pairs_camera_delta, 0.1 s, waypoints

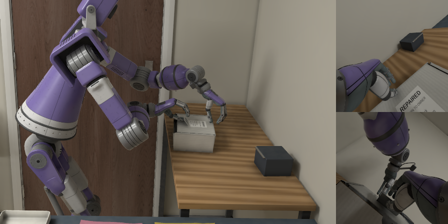R 73 17 1868, 80 56 23, 59 -79 -17, 14, tips 15 32 124, 21 61 125, 4 60 125, -12 61 122. L 208 37 1886, -6 97 24, -98 -11 18, 15, tips 14 -32 124, 21 -62 125, 4 -63 125, -12 -63 121. Base. Camera 748, 6 -94 -33

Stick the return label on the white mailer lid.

R: position x=-4 y=+0 z=-2 rotation rx=+0.0 ry=-2.0 rz=+4.3 grip=-1 thumb thumb_x=+0 thumb_y=+1 thumb_z=+0 index index_x=+0 index_y=+0 index_z=+0 middle middle_x=-1 middle_y=+0 middle_z=+0 ring ring_x=+0 ring_y=+0 ring_z=+0 | L: position x=-5 y=-12 z=+5 rotation rx=+0.8 ry=+0.1 rz=-0.2 grip=+35 thumb thumb_x=+0 thumb_y=+22 thumb_z=-1 index index_x=+0 index_y=-17 index_z=+0 middle middle_x=+0 middle_y=-15 middle_z=+0 ring ring_x=+0 ring_y=-12 ring_z=+1 | base forward=+0 left=+0 turn_left=+0.0
